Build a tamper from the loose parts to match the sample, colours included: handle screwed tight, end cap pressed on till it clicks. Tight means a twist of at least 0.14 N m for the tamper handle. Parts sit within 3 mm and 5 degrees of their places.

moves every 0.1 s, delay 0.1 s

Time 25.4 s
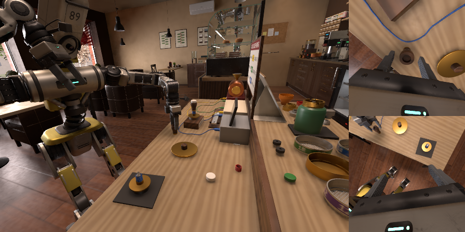C521 R421517376541591511526500403110e364507320 L494592445500600500531500405064e472535514

L500509500
hold
hold
hold
hold
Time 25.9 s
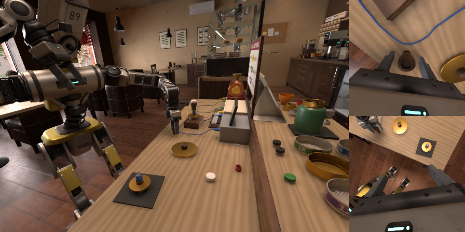C521 R421517376541591511526500403110e364507320 L494597445500600500531500405064e471537514

L500500500500500500460
L500500500500500500460
L500500500500500500460
L500500500500500500490
L500495499500500499490
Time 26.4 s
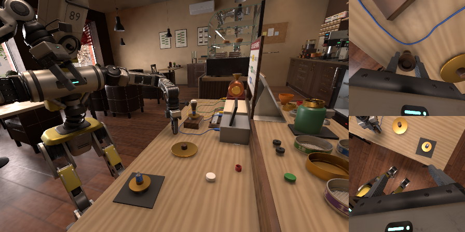C521 R421517376541591511526500403110e364507320 L494597445500600500531500405038e471537514

L500485497500499498490
L498479487499497497500
L494480472497495494500
L492482459495493492500
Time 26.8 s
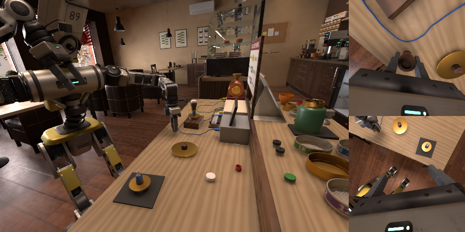C521 R421517376541591511526500403110e364507320 L493590441504600498534497406038e473537510

L491485453494491493500
L490487451493489495500
L489488450492488496500e512511462
L489489450492488497500
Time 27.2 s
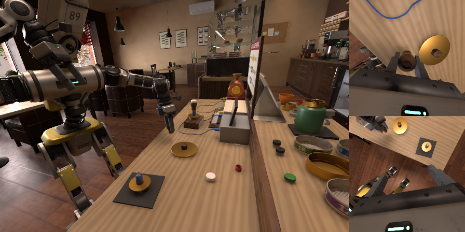C521 R421517376541591511526500403110e364507320 L488585423513599491545486412038e477542499

L488490450493488499500
L487491451494487502500
L487491451494487503500
L487492451496487504500
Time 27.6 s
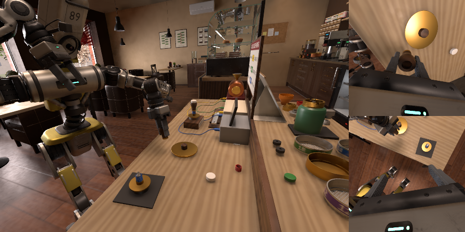C521 R421517376541591511526500403110e364507320 L481580399516597483563477426038e479547474

L487493451498488506500
L487493452500488506500
L486493452501488506500
L486493453503488507500
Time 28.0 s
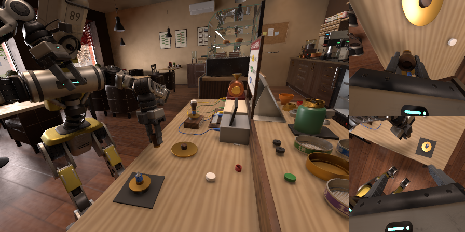C521 R421517376541591511526500403110e364507320 L476577380512598484576481438038e477547456

L486494453505489507500
L486495454506490506500
L487497456507492505500
L490501466506494504500
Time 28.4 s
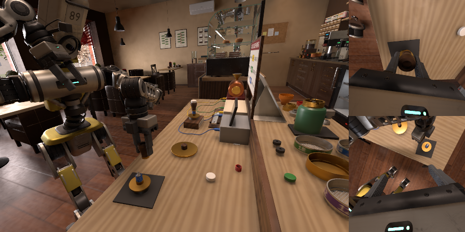C521 R421517376541591511526500403110e364507320 L468574357503600495588495452038e464538426

L495505480503497502500
L499508491501499501500
L500509497500499500500
L500506500
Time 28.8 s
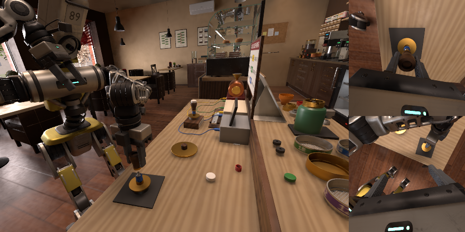C521 R421517376541591511526500403110e364507320 L465576350500600500590500456038e459535420

L500503501
hold
hold
hold
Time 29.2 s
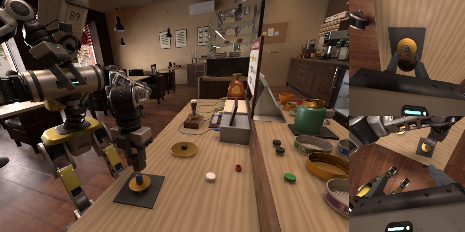C521 R421517376541591511526500403110e364507320 L465578350500600500590500456038e459536420

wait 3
L500503500
L500507499
L500509500
L500508500499500500500
L500505500
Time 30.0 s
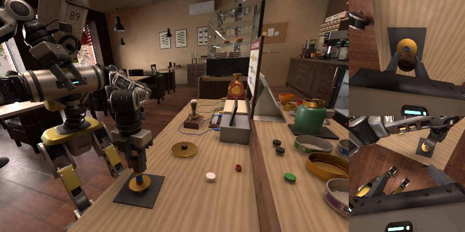C521 R421517376541591511526500403110e364507320 L465581349500600500590500456038e459537421

hold
hold
L500502500500523500500
L500503500500547500500
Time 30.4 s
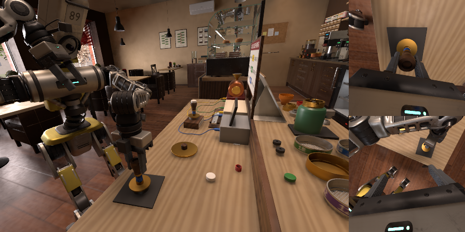C521 R421517376541591511526500403110e364507320 L465581349500600499588500452038e459538421

L501503500500555500500
L501503500500555500500
L501503500500555499500
L501503500500556499500
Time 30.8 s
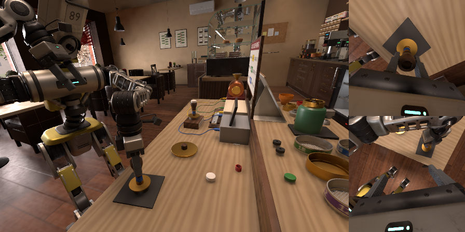C521 R421517376541590511526500403110e364507320 L465581349500600499516500401038e460535421

L501503500500556500500
L501503500500555500500
L501503500500555500500
L501503499500556500500
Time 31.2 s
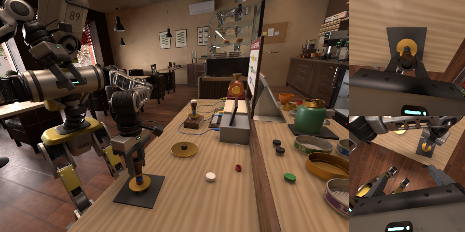C521 R421517376541590511526500403110e364507320 L465581350500600500446500416038e461533421

L501503499499556500500
L501503499499555500500
L500503500500555500500e500501500
L500503500500556500500
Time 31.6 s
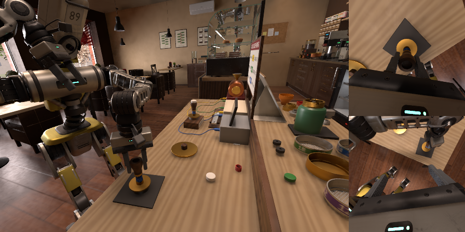C521 R421517376541590511526500403110e364507320 L465581350500600500400500494038e461532422

L500503500500556500500
L500503499500556500500
L500503499500556499500
L500503499500556499500
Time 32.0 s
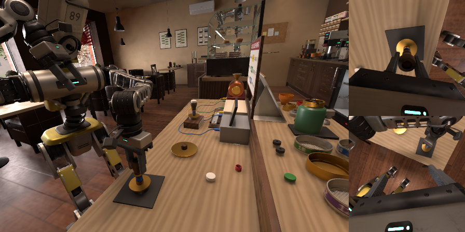C521 R421517376541590511526500403110e364507320 L465581350500600500429500570038e462530422

L500503500500556500500
L500503500499555500500
L500503500499555500500
L500503500500556500500
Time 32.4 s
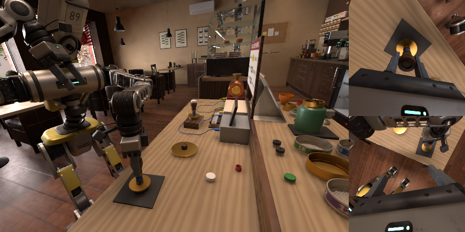C521 R421517376541590511526500403110e364507320 L465581349499600499504501600038e462529422

L500503500500556499500
L500503500500556499500
L500503500500556500500
L500503500500552500500
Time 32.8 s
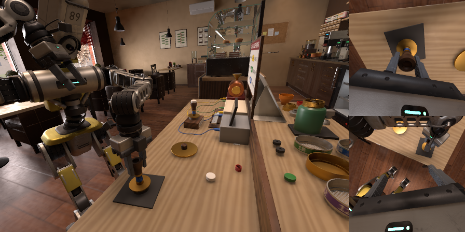C521 R421517376541591511526500403110e364507320 L465581349500600499577500564038e462528422

L500503500500532500500
L500503501500512500500
hold
hold
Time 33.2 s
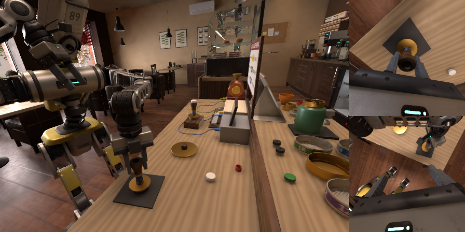C521 R421517376541590511526500403110e364507320 L465581349500600499592500539038e462527422

L500503500500500500514
hold
hold
hold
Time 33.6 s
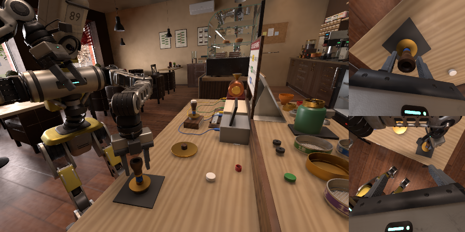C521 R421517376541591511526500403110e364507320 L465582349500600499592500539052e462528422

L500499500500496501500
L500499500500478501500e499504499
L500499500501459500500
L500500500501450500500
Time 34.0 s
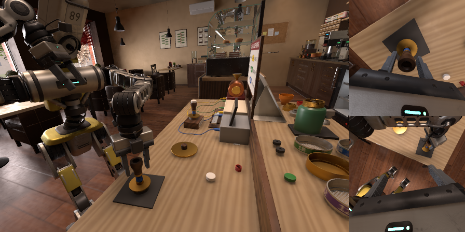C521 R421517376541591511526500403110e364507320 L465582349499600499581501559052e462528422

L500499500500448500500
L500499501500447500500
L500499500500447500500
L500499500500448500500
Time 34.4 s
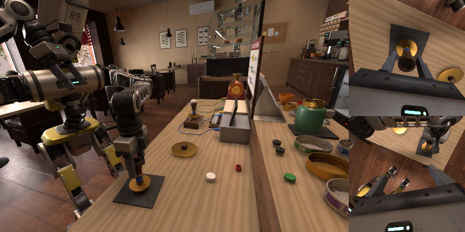C521 R421517376541591511526500403110e364507320 L465581350500600500514500599052e462529422

L500499500500448500500
L500500500500448500500
L500500500500448500500
L500500500500447500500
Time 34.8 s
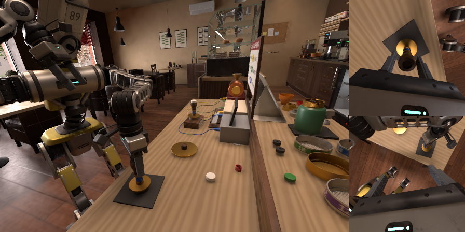C521 R421517376541591511526500403110e364507320 L465581349500600500432500573052e462529422

L500500500500447501500e499505500
L500500500500448501500
L500501500500448500500
L500500500500448500500
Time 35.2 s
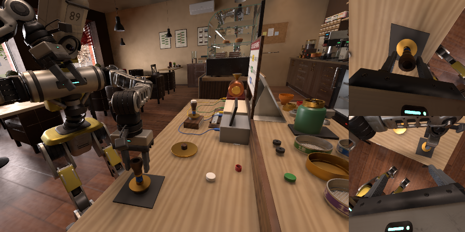C521 R421517376541591511526500403110e364507320 L465581349499600499400499503052e461531422

L500500500500448500500
L500500500500448500500
L500500500501448500500e496507499
L500500500501448500500
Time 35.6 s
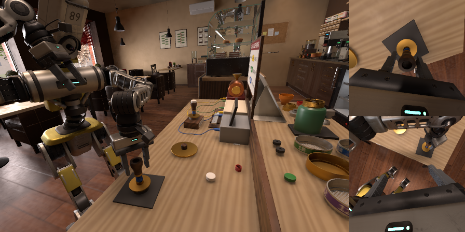C521 R421517376541591511526500403110e364507320 L465581349500600500428500431052e461533421

L500500500500448500500
L500500500500447500500
L500501500500447501500
L500500500500448500500
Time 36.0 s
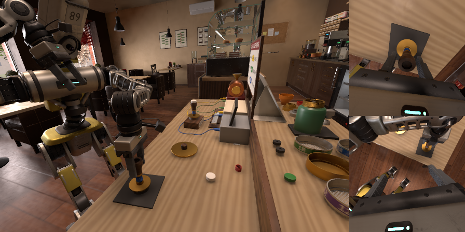C521 R421517376541591511526500403110e364507320 L465581349499600499499499400052e460535421

L500500500500448500500
L499500500500448500500
L500500500500448500500
L500500500500448501500
